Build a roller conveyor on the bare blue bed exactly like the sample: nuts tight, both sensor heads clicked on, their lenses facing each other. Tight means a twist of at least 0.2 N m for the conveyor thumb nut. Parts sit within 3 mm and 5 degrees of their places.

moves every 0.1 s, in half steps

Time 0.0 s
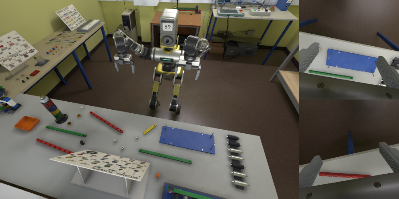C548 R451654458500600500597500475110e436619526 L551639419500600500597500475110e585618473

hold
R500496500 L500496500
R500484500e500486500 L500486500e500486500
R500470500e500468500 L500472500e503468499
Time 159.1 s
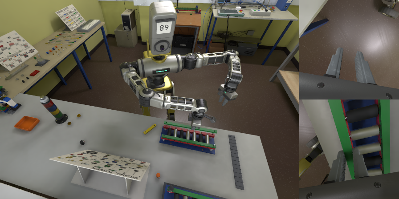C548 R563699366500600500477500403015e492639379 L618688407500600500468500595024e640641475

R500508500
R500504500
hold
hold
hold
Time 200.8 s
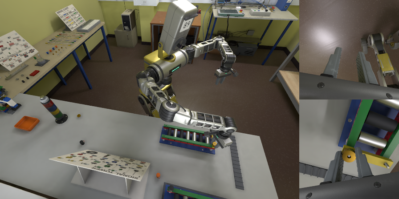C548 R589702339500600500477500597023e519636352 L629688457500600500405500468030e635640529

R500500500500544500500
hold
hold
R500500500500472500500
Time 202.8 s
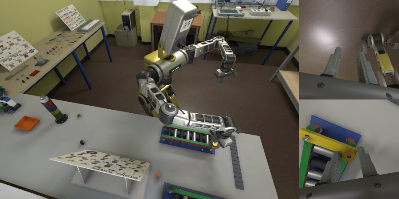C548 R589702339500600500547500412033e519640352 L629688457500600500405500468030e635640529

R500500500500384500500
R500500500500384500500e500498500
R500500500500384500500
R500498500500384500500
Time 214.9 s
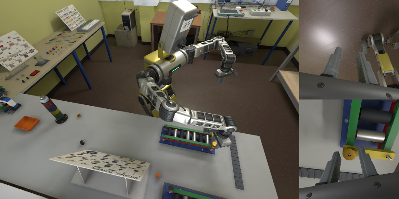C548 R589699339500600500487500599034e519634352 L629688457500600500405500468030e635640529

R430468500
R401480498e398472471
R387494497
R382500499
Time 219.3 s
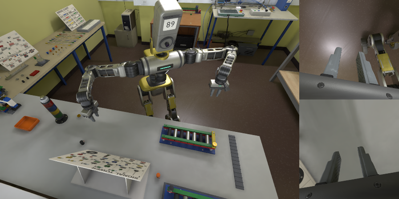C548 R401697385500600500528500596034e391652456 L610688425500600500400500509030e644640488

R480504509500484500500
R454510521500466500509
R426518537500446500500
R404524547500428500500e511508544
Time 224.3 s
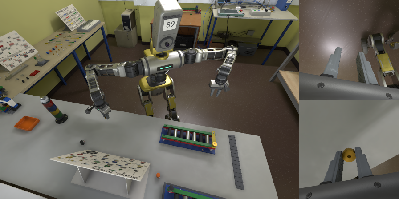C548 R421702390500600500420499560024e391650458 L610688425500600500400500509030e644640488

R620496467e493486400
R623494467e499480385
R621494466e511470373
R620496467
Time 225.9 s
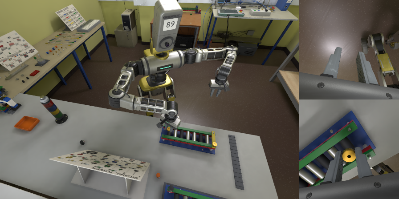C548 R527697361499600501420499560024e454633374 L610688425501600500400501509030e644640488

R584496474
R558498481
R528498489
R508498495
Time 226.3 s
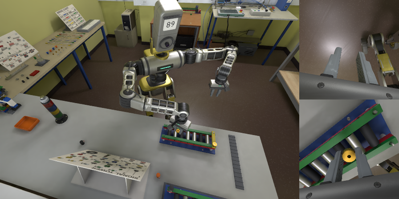C548 R538697359500600501420499560024e468634373 L610688425500600500400500509030e644640488

hold
hold
B500500501
B502500511
B505500527
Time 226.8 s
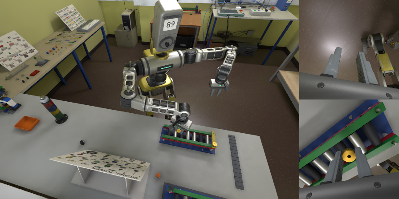C548 R540697358500600500418500558024e469634372 L611688427501600500400501506030e644640490

B507500544
R503500499 L502500501 B509501555
R502500501 L501500503 B510501559
B509500556
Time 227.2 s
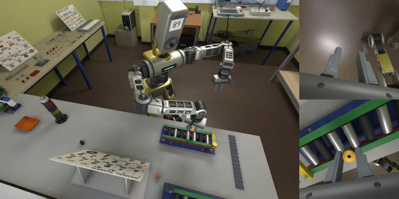C548 R559697361500600500411500545024e488634363 L619688439500600500400500492030e642640507

B507500546
B505500531
B502500513
R498500499 L499500497
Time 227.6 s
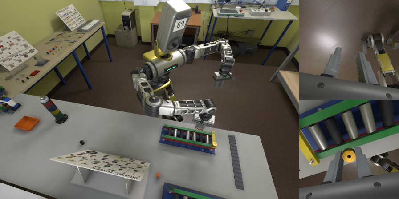C548 R571697364500600500407500536024e500634359 L623688448500600500402500482030e638640518

hold
hold
hold
hold
R503500499500486500500
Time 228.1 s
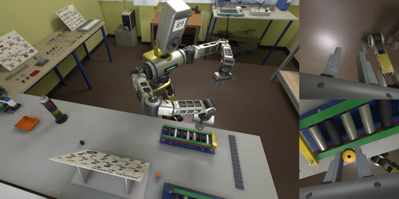C548 R571697364500600500407500536024e499634359 L623688447500600500402500482030e639640517

R505498499500468500500
R508498498500448500500
R513498498500432500500
R515498498500422500500
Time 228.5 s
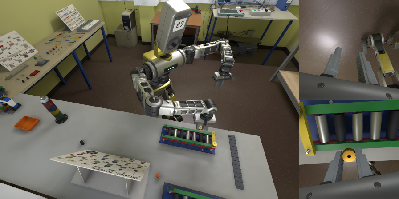C548 R573696363500600500400500499024e501635359 L623688447500600500402500482030e639640517

R514498497500418500500
R514498497500418500500
R514496497498418499500
R514496497498418499500
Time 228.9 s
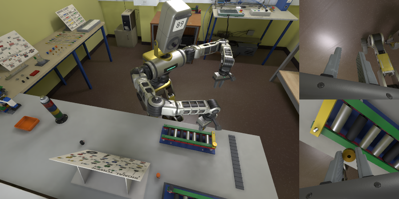C548 R576696362500600500420500440024e504636360 L623688447500600500402500482030e639640517

R514498497500418500500
R515498498500416500500
R515498498500416500500
R514496497500418500500
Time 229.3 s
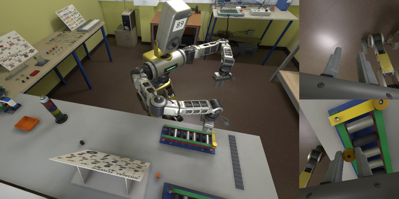C548 R579695362500600500471500404024e507637362 L623688447500600500402500482030e639640517

R514496497500418500500
R514498497500418500500
R515498498500416500500
R514498497500416500500
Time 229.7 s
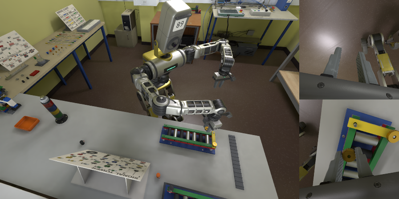C548 R582695361500600500534500406024e510637363 L623688447500600500402500482030e639640517

R514498497500418500500
R514498497500418500500
R514496497500418500500
R515496498500416500500
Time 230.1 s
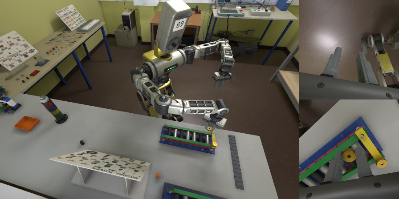C548 R585694360500600500583500444024e514638365 L623688447500600500402500482030e639640517

R515498498500416500500
R514498497500418500500
R514496497500418500500
R514496497498416499500
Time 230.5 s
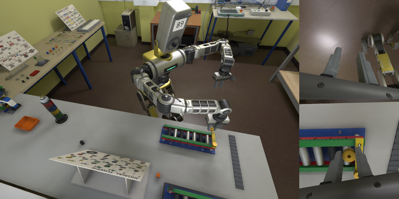C548 R589694360500600500600500505024e517638367 L623688447500600500402500482030e639640517

R514498499498416499500
R515498498500418500500
R514498497500418500500
R514498497500420500500
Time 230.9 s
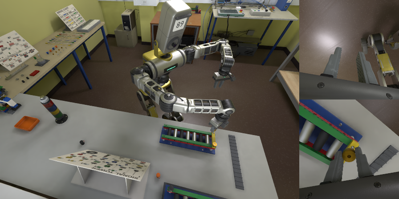C548 R592693359500600500577500564024e520639369 L623688447500600500402500482030e639640517

R512498496500424500500
R510498499499442502500
R507498500499462502500
R503498499500480500500
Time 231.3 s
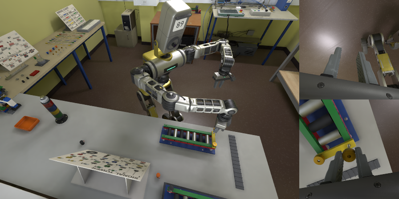C548 R594693359500600500542500591024e523639371 L623688447500600500402500482030e639640517

hold
R500500500
hold
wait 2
R500500500500498500500
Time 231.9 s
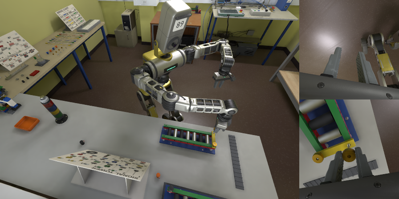C548 R594693359500600500539500592024e523639371 L623688447500600500402500482030e639640517

R499500502
hold
hold
hold
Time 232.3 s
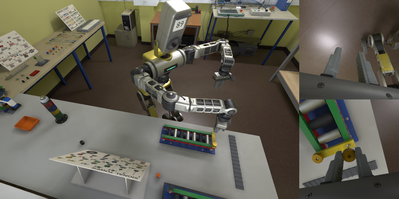C548 R594693359500600500539500592024e523639371 L623688447500600500402500482030e639640517

R498514499
R498528499
R499528497498500499500
R500520500
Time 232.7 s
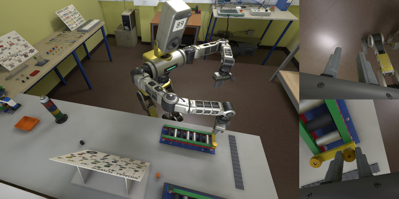C548 R594698358500600499539500592024e523641371 L623688447500600500402500482030e639640517

R500516500
R500514500
R500512500
R500512500
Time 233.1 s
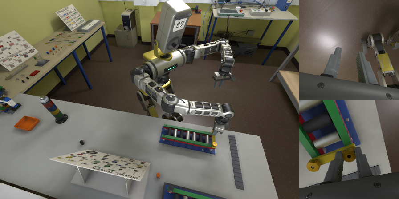C548 R594701359500600499539500592024e523643371 L623688447500600500402500482030e639640517

R502508501
hold
R500502500
hold
R500502500500508500500
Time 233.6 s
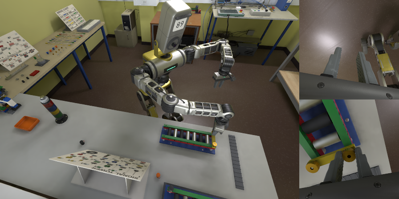C548 R594701359500600500539500592024e523643371 L623688447500600500402500482030e639640517

R500502500500550500500
R500502500501594498500
R500502500501612498500
R500502500500614500500
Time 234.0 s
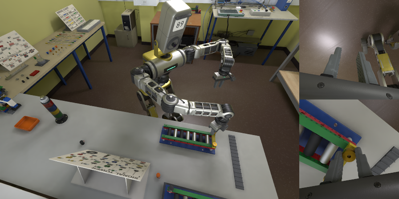C548 R594701359500600499589500546024e522643371 L623688447500600500402500482030e639640517

R500502500500616500500
R500502500501616498500
R500502500501616498500
R500502500501616498500
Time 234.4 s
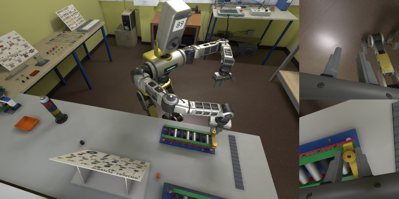C548 R594701359500600499592500460024e523643371 L623688447500600500402500482030e639640517

R500502500501616498500
R500502500500616500500
R500502500500614500500
R500502500501614498500e499492497
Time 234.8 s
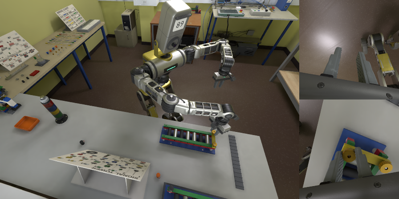C548 R594701359500600500527500404024e523643371 L623688447500600500402500482030e639640517

R500502500501616498500
R500502500500616500500
R500502500500616500500
R499502502500616500500
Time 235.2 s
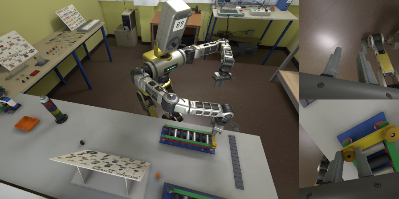C548 R594701359500600499442500418024e523642371 L623688447500600500402500482030e639640517

R499502502501614498500
R499502502501614498500
R499502502503616499500
R499502502502616501500
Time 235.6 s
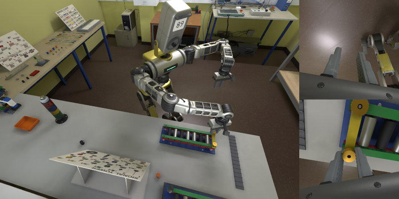C548 R594702359501600500400501493024e523641371 L623688447500600500402500482030e639640517

R500502500502614501500
R500502500501614498500
R500502500500616500500
R500502500500616500500
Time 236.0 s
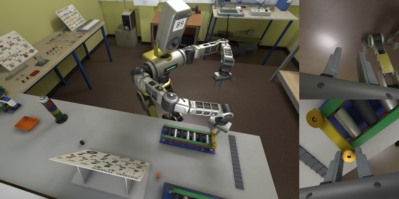C548 R594702359500600499431501573024e523641371 L623688447500600500402500482030e639640517

R500502500501616498500
R500504500501608498510
R500502500500566500500
R500502500500522500500
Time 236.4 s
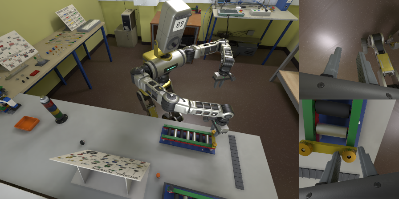C548 R594702359500600499486501599034e523641371 L623688447500600500402500482030e639640517

hold
R500500500500492500500
R500500500500450500500
R500500500500404500500
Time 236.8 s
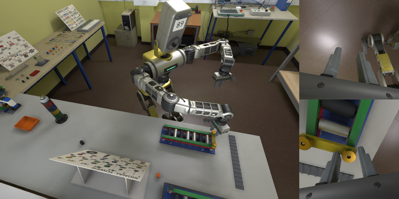C548 R594702359501600500462501592034e523641371 L623688447500600500402500482030e639640517

R500500500500386500500
R500500500499384502500
R500500500499384502500
R502500501500384500500
